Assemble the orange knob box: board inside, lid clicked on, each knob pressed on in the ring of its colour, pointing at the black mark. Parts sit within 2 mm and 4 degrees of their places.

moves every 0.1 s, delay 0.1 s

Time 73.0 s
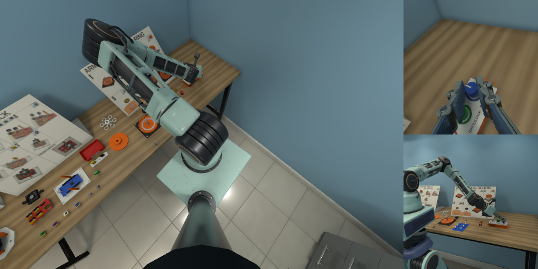C569 R490669428505563577600500493021e436564337

R500506500
R500508500
R499510500
R499510501499500499500
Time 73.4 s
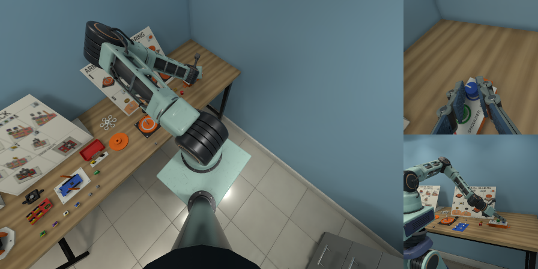C568 R490670429505562578600501493021e435566338

hold
R499507501
R499504501
R499501501
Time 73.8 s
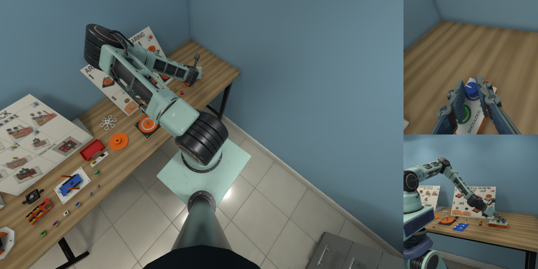C568 R490670429506562578600500492021e434567338

R499499500
hold
R500499500
hold
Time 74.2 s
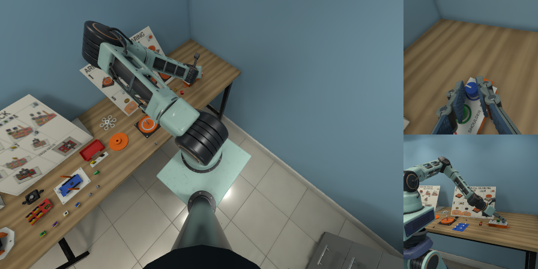C569 R490670428506563577600500493021e435565337

hold
hold
R500501500
R500503500500500500514
R500503501500500500508
